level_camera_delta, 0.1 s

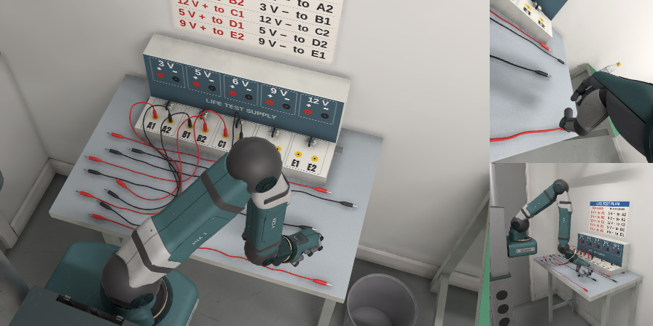R 163 1456 683, 21 98 -5, 79 -14 60, 10, tips 17 29 106, 18 65 107, 7 43 74. Base. Camera 1517, 0 83 55, 100 0 0

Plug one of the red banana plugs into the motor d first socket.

R518509461484495501499t500500500i500500500m500500500 B500500500
